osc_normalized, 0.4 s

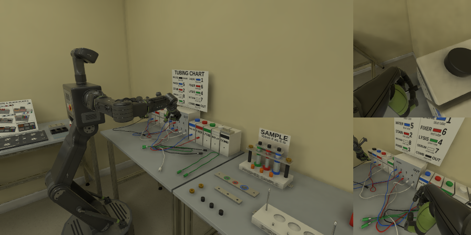R 424 -376 1068, -11 43 -90, 97 26 0, 17, tips 17 24 106, 17 69 108, 6 43 74, -10 40 66, -21 39 60. L 634 280 895, 39 -31 -87, 2 -94 35, 2, tips 18 -34 106, 18 -56 109, 6 -45 63, -10 -43 56, -22 -42 51. Base. Camera -274 -1339 1445, 60 75 -28, 78 -62 -1

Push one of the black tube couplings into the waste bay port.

[-0.002, 0.000, 0.001, 0.000, 0.000, 0.000, 0.64, 0.000, 0.000, 0.000, 0.000, 0.000, 0.000, 0.000, 0.000, 0.000, 0.000, 0.000, 0.000, 0.000, 0.000, 0.000, 0.052, 0.002, 0.006, 0.000, 0.000, 0.000, 1.00, 0.000, 0.000, 0.000, 0.000, 0.000, 0.000, 0.000, 0.000, 0.000, 0.000, 0.000, 0.000, 0.000, 0.000, 0.000, 0.000, 0.000, 0.000]
